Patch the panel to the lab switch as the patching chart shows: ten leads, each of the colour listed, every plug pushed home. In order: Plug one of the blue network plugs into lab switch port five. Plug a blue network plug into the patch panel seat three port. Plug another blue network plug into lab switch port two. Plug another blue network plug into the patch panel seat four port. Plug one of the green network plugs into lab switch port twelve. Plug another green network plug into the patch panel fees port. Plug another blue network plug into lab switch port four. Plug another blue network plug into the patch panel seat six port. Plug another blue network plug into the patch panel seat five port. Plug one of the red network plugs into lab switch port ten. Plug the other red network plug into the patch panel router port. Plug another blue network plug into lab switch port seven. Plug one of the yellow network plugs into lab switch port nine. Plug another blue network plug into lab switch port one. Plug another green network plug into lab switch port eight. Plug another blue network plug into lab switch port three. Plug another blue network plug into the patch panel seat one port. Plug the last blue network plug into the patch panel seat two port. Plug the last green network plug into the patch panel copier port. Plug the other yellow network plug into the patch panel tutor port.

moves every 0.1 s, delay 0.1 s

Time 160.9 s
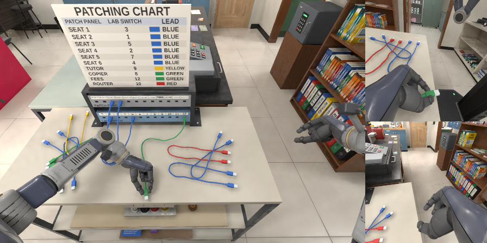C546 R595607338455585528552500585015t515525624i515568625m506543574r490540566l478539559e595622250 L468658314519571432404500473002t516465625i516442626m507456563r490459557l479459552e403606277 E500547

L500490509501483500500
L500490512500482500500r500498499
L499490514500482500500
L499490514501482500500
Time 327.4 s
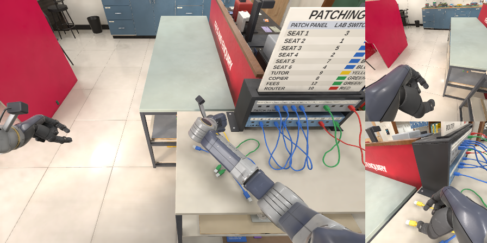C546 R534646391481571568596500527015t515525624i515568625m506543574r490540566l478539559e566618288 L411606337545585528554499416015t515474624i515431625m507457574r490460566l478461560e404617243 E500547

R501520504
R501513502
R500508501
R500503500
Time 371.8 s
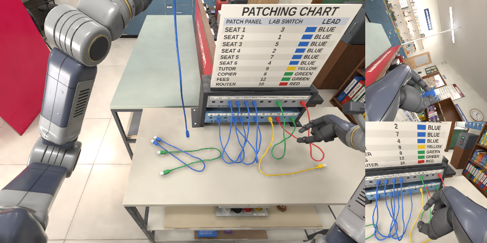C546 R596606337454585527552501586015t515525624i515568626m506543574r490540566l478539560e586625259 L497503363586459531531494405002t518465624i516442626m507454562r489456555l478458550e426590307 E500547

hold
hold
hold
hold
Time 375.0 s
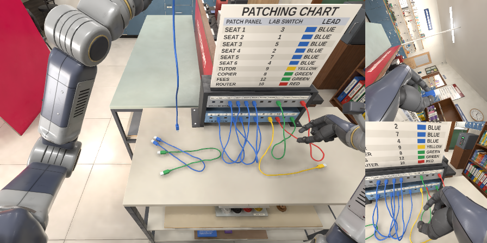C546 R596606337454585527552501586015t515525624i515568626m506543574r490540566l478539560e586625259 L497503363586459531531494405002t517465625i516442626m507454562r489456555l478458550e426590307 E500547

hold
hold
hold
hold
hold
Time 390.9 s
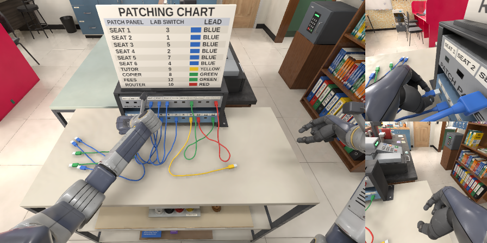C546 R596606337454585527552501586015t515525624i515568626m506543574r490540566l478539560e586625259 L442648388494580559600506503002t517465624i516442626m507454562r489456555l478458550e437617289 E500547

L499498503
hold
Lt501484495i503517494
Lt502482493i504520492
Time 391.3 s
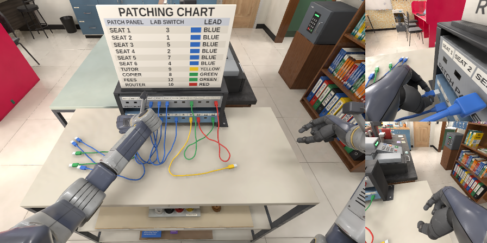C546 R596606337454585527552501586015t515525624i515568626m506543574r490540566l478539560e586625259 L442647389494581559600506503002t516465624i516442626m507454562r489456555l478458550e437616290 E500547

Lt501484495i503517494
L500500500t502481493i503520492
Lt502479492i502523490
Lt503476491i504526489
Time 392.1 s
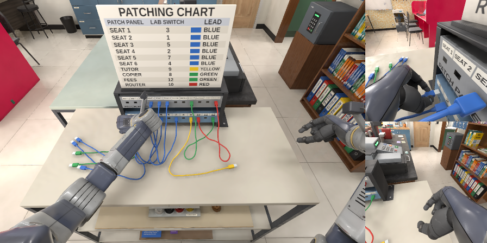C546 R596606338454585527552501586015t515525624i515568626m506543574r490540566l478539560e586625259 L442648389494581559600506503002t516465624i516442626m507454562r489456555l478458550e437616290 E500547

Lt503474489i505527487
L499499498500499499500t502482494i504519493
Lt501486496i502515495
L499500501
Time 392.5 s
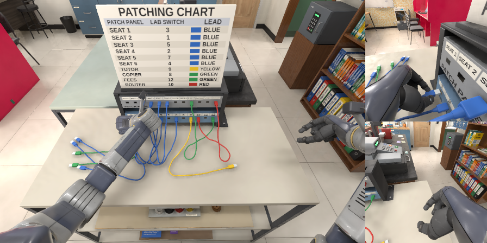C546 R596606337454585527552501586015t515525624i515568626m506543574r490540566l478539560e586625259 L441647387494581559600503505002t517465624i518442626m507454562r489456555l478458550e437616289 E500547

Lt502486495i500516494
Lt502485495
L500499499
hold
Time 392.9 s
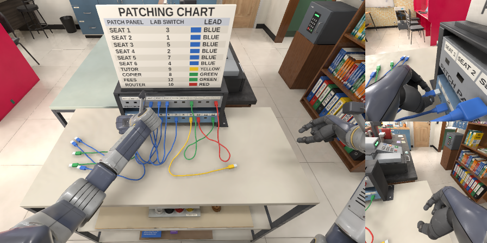C546 R596606337454585527552501586015t515525624i515568626m506543574r490540566l478539560e586625259 L441647388494581559600503505002t517466625i516442626m507454562r489456555l478458550e437616289 E500547

hold
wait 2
L500500497
L500500496
hold
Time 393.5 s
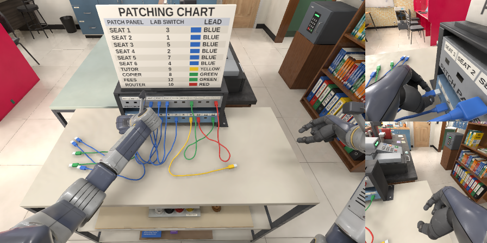C546 R596606337454585527552501586015t515525624i515568626m506543574r490540566l478539560e586625259 L442647388494581559600503505002t517466625i517442626m507454562r489456555l478458550e437616289 E500547

L500499500
L500499503
L500498503
hold
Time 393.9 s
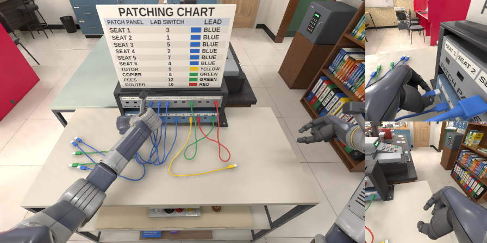C546 R596606337454585527552501586015t515525624i515568626m506543574r490540566l478539560e586625259 L442647388494581559600503505002t517466625i517442626m507454562r489456555l478458550e437616290 E500547

L499499500
hold
hold
L500500500
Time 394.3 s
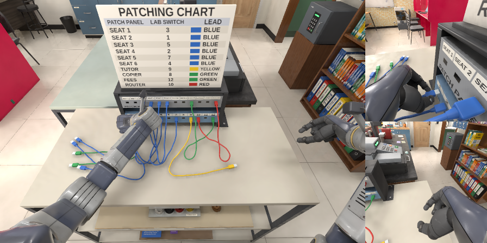C546 R596606337454585527552501586015t515525624i515568626m506543574r490540566l478539560e586625259 L442647389494581559600503505002t517466625i517442626m507454562r489456555l478458550e438616290 E500547

L500500501500500501500
L500499502500499501500
L501499503500498500500
Lt503484495i502517494
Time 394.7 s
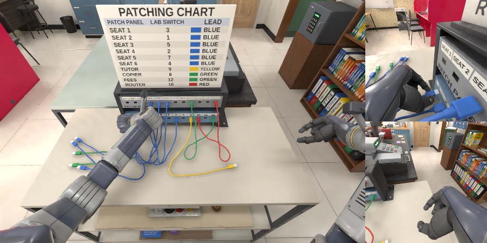C546 R596606337454585527552501586015t515525624i515568626m506543574r490540566l478539560e586625259 L442647389493581558600504506002t517466625i517442626m507454562r489456555l478458550e438615291 E500547

Lt503481493i503520492
Lt503478492i503523491
Lt503476490i503526488
Lt503474489i502529486
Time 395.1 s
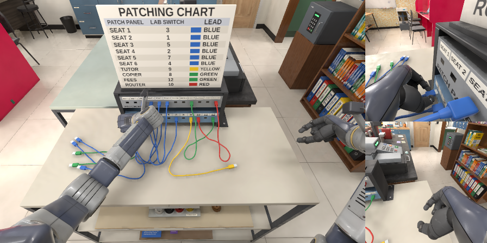C546 R596606337454585527552501586015t515525624i515568626m506543574r490540566l478539560e586625259 L442647390492581558600504508002t518465624i519442627m507454562r489456555l478458550e439614292 E500547

L500499501501500500500t504467484i504535480
L501500502501497500500t504470486i505531484
L502500505500495500500t504474489i505526488
L502499508t505470486i506530485
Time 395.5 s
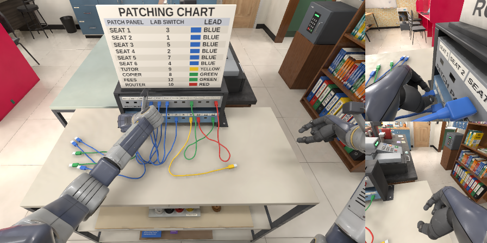C546 R596606337454585527552501586015t515525624i515568626m506543574r490540566l478539560e586625259 L442647390491580559599504509001t517465624i516443626m507454562r489456555l478458550e440614293 E500547

L501499510t506467484i507535481
L500500509t507465481i508538478
L500501506t508462478i510542474
L499501499501504499500t508462479
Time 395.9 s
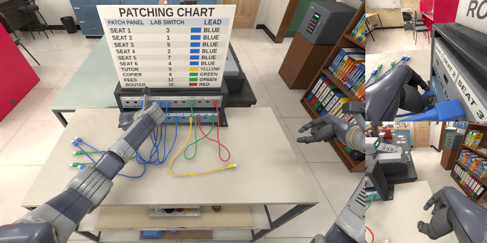C546 R596606338454585527552501586015t515525624i515568626m506543574r490540566l478539560e586625260 L442647393489581558599505512000t515464624i516442626m507454562r489456555l478458550e442611297 E500547

L497501495501506499500
L497500495500504500500
L498500496
hold
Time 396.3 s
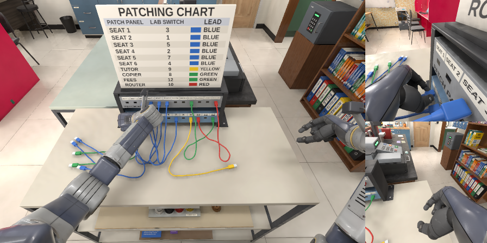C546 R596606337454585527552501586015t515525624i515568626m506543574r490540566l478539560e586625259 L442647391493581559600504507000t517463624i516441626m507454562r489456555l478458550e439614292 E500547

hold
Re504499497
Re510497491
Re515495487
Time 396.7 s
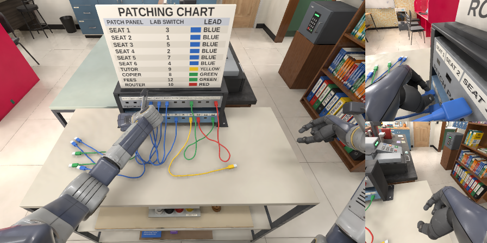C546 R596606337454585527552501586015t515525624i515568626m506543574r490540566l478539560e587625258 L442647391493581559600504506000t518463624i516441626m507454562r489456555l478458550e439614292 E500547

Re516494486
Re517493485
Re518491485
Re518490484
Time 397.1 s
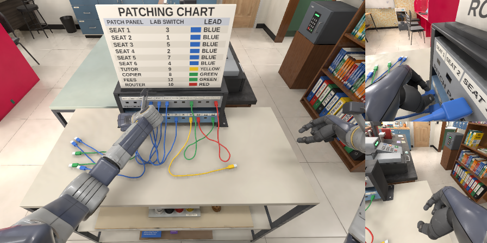C546 R596606337454585527552501586015t515525624i515568626m506543574r490540566l478539560e593623252 L442647391493580559600504506000t518463624i516441626m507454562r489456555l478458550e439614292 E500547

Re518489484
hold
hold
hold
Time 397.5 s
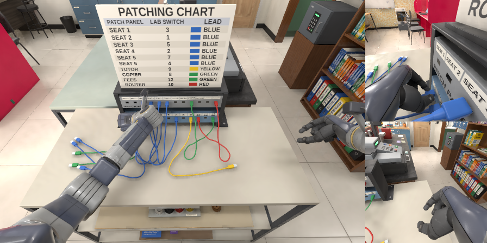C546 R596606337454585527552501586015t515525624i515568626m506543574r490540566l478539560e600619246 L442647391493580559600504506000t518463624i516441626m507454562r489456555l478458550e439614292 E500547

R492500500500499500500 Lt502478491i505526489
R484502501501497501500e498501501 Lt500498499i500503499
R471504502501494502500 Lt500501500i500499500
R460504503501492502500 L499500496t500502500i500497500
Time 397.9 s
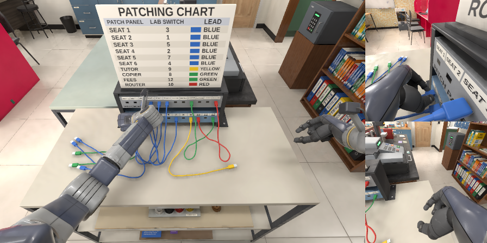C546 R593607338453584526550501587015t515525624i515568626m506543574r490540566l478539560e599619246 L442647391493580559600504506002t518464624i516441626m507454562r489456555l478458550e439614292 E500547

R452506505502491503500 L499497495t500502500i500496500
R450508505502490503500 L499493494t499506499i499493499m500500502r500501502l500501501
R449508505502490503500e487507505 L496487489t498507500m500500504r500501504l500501503
R449507505501490503500e491505506 L492481484t498504500i500497499m500501507r500501505l501502506
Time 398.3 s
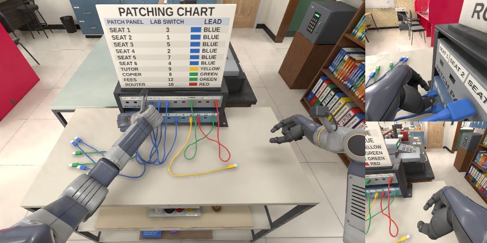C546 R573610340446582521538501593015t515525624i515568626m506543574r490540566l478539560e593623249 L442646390493581559600504507008t518468624i515436626m507454563r489457556l478458551e439615291 E500547

R449506504501490504500e491504509 L484479481500501500500m499502508r500501504l500501504
R450506505501490504500e491504510 L478479480t499500500i500501500r501503504l500500502
R449507505501490503500e492503511 L479477482500503500500t499500500m500500502r501502504l500500502
R448508505501490503500e493502512 L483474484500505500500m500500502
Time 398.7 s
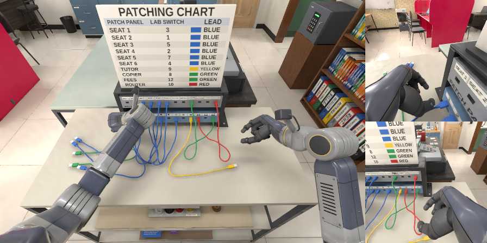C546 R551613342439578514523501597015t515525624i515568626m506543574r490540566l478539560e589625252 L436637382493581559600504506013t516472624i515433625m506457571r490459562l478460556e433618285 E500547

R449508505501490504500e493501513 L490469484499507500500i500501500m500500502r500500502e486501492
R449508504501491504500e494500515 L496465484499509500500t500502500i500499500r499500502l501501503
R450507504501491504500 L496467484499511500500m500500502
R452506505501490504500 L494472482499512499500i500498500r500500501l501500501
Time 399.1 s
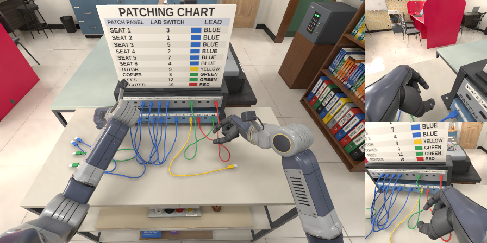C546 R528617344434575505508501600015t515525624i515568626m506543574r490540566l478539560e587625258 L432624375500581558600504495013t515473624i515433626m506457573r490460565l478461558e428619281 E500547

R454507506501491503500 L490478479499514499500i500499500
R458507506500492503500 L485485477499516499500
R469505503500494503500 L483490476499517500500
R481502502501496502500 L484492475499518500500l500500501
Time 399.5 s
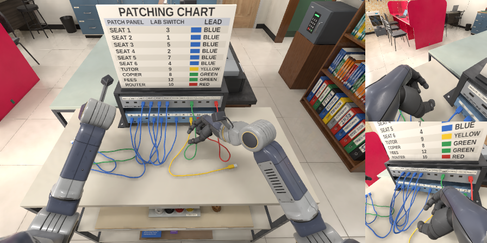C546 R507620347431572495494501600015t515525624i515568626m506543574r490540566l478539560e584624268 L428615367513582555597502474015t515474624i515432626m506457574r490460566l479461559e424622273 E500547

R491500500 L484491474499518500500e492506475
L483491475499518500500e491503478
L483492475498518500500
R501500500 L483492475498518500500
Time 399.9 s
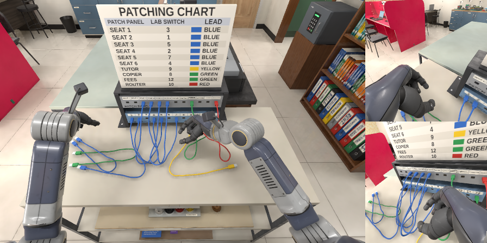C546 R502620347430571493490500599015t515525624i515568626m506543574r490540566l478539560e583623270 L421611356527583549586502449015t515474624i515432626m506457574r490460566l479461560e421625261 E500547

L484492476499518500500
L485492477499518500500
L486493477498517500500
L487494478498515501500
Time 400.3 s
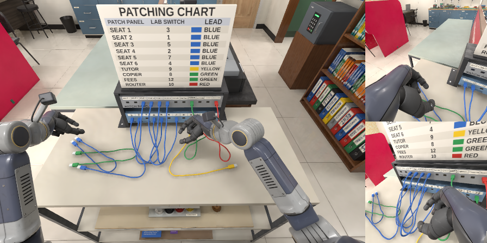C546 R502621347430571493490500600015t515525624i515568626m506543574r490540566l478539560e583623270 L414608345539584538569501428015t515474624i515432626m506457574r490460566l479461560e418625255 E500547

L490495483499512501500
L493496488500508500500
hold
L500498498500501500500
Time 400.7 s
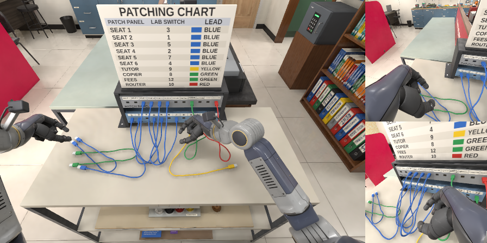C546 R502621347430571493490500600015t515525624i515568626m506543574r490540566l478539560e583623270 L410606337544585529555500416015t515474624i515432626m506457574r490460566l479461560e414624253 E500547

L501499499
hold
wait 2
R501499498
R502499498 L502500499
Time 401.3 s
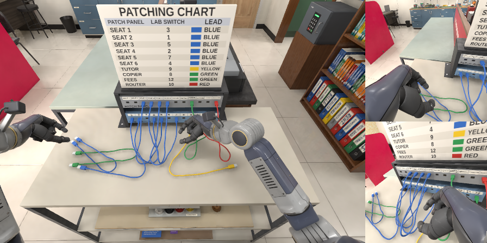C546 R502621347430571493490500600015t515525624i515568626m506543574r490540566l478539560e583623270 L410606337545585528554500416015t515474624i515432626m506457574r490460566l479461560e414624253 E500547

hold
hold
hold
B500502500
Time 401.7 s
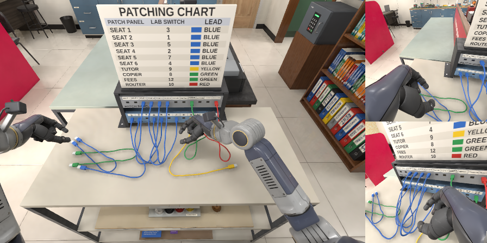C546 R503620347430571493490500600015t515525624i515568626m506543574r490540566l478539560e583623270 L410606337545585528554500416015t515474624i515432626m506457574r490460566l479461560e414624252 E500547

B500508500
B500517500
B500526500
B499534500
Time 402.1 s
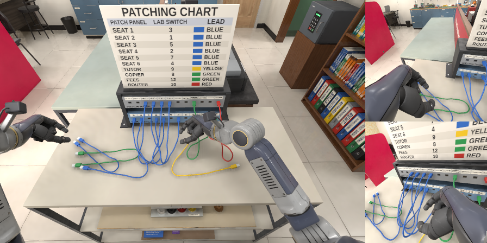C546 R502620347429570493490500600015t515525624i515568626m506543574r490540566l478539560e583623270 L410606337544585528554500416015t515474624i515432626m506457574r490460566l479461560e414624252 E500547

R496500499 B499541500
B500548500
B500554500
B499558500
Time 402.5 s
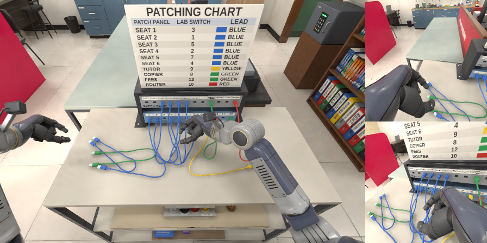C546 R502621347429571493490500600015t515525624i515568626m506543574r490540566l478539560e586623270 L410606337545585529554500416015t515474624i515432626m506457574r490460566l479461560e417624253 E500547

B499561501
L499499498 B499564501
B499565500
B499564500
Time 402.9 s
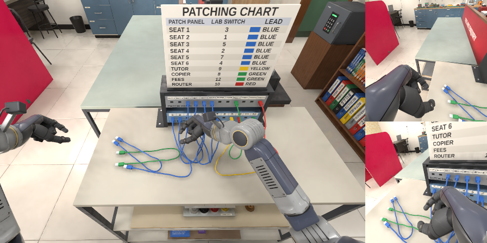C546 R502621347430571493490500600015t515525624i515568626m506543574r490540566l478539560e587623270 L410606337545585528554500416015t515474624i515432626m506457574r490460566l479461560e418624253 E500547

B500563500
B500560500
B499556500
B499551500
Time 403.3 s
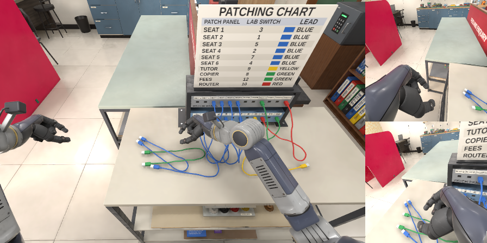C546 R503621347430571493490500600015t515525624i515568626m506543574r490540566l478539560e587623270 L410606337545585528554500416015t515474624i515432626m506457574r490460566l479461560e418624253 E500547

B500545500
B500538500
B499531500
B499522500
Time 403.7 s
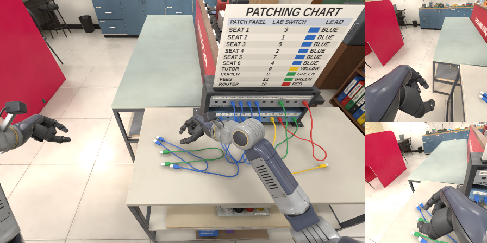C546 R503621347430571493490500600015t515525624i515568626m506543574r490540566l478539560e586623270 L411606337545585528554500416015t515474624i515432626m506457574r490460566l479461560e417624253 E500547

B500513500
hold
hold
hold
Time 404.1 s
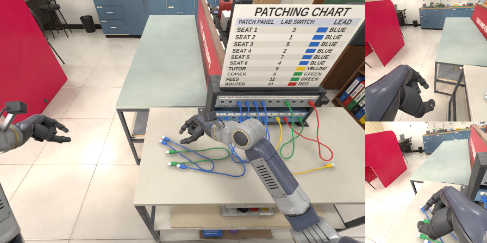C546 R503621347430571493490500600015t515525624i515568626m506543574r490540566l478539560e584624270 L411606337545585528554500416015t515474624i515432626m506457574r490460566l479461560e415624253 E500547

hold
hold
hold
hold
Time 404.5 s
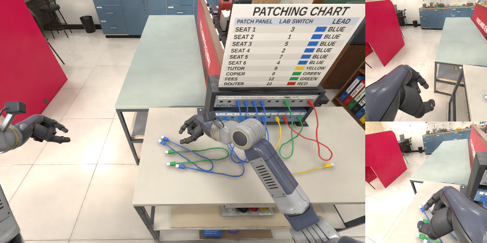C546 R503621347430571493490500600015t515525624i515568626m506543574r490540566l478539560e583623270 L410606337545585528554500416015t515474624i515432626m506457574r490460566l479461560e414624252 E500547

hold
R501501499
R501506499
R502514499
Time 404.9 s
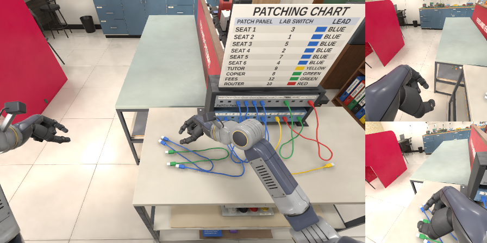C546 R502621347430571493490500600015t515525624i515568626m506543574r490540566l478539560e583624270 L410606337545585528554500416015t515474624i515432626m506457574r490460566l479461560e414624252 E500547

R503526498
R503537498
R502543498
R502546497e488509478
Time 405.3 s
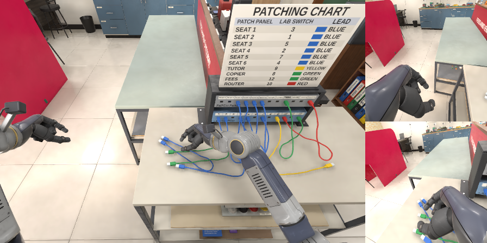C546 R503634347430571493490500599015t515525624i515568626m506543574r490540566l478539560e580627263 L410606337545585528554500416015t515474624i515432626m506457574r490460566l479461560e414624253 E500547

R502544498500500500500
R502539499
R501529499
R501519499
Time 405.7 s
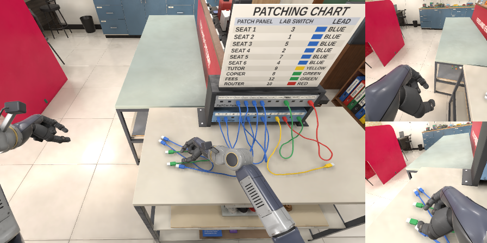C546 R504653347429570493490500599015t515525624i515568626m506543574r490540566l478539560e575631254 L410606337545585528554500416015t515474624i515432626m506457574r490460566l479461560e414624253 E500547

R501509499
R501502499
hold
hold
R496502498
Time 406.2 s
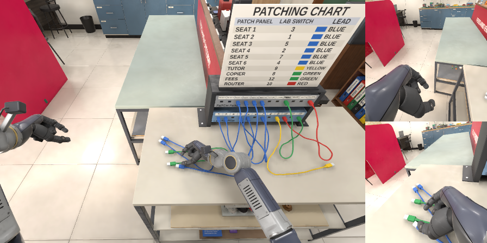C546 R504656347430571493490500599015t515525624i515568626m506543574r490540566l478539560e573631253 L410606337545585528554500416015t515474624i515432626m506457574r490460566l479461560e414624253 E500547

R491505497i500499499
R485509496
R481511495i500499500
R484513496t500506499i500494499m500500499r500500499l500500499
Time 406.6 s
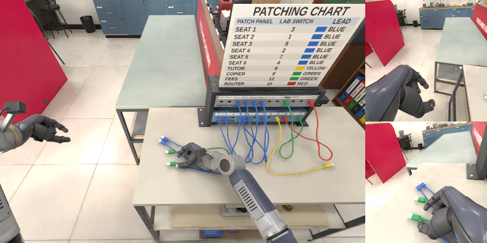C546 R499659346430571493490500599015t515525624i516567625m506543574r490540566l478539560e572631253 L410606337545585528554500416015t515474624i515432626m506457574r490460566l479461560e414624253 E500547

R490513498t500503500i499499500m499500500
R495510499t500504500i500496500m500501500
R498507499t500502501m500500501
Rt499503501i500497501
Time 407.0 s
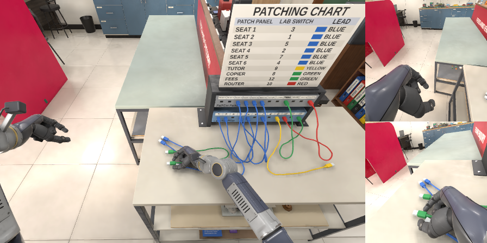C546 R495664345429570493490500600010t516529624i516564625m506544574r490540566l478539559e571632254 L410606337545585528554500416015t515474624i515432626m506457574r490460566l479461560e414624253 E500547

R499505498t498504500i500496500r500500501
Rt498505500i500495500
Rt498506500i500494500
Rt498506500i500494500
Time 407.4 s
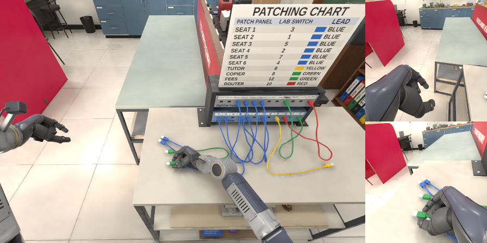C546 R494664346429570494490499600005t517532625i516561626m506543575r490540566l478539559e571632254 L410606337545585528554500416015t515474624i515432626m506457574r490460566l479461560e414624253 E500547

Ri500499499
R499504497t499514495i502486495m500500498r500500499
R499503497t500525490i504475490m500500497r500500497l501500498
R500498498t502532485i506468485m500500497
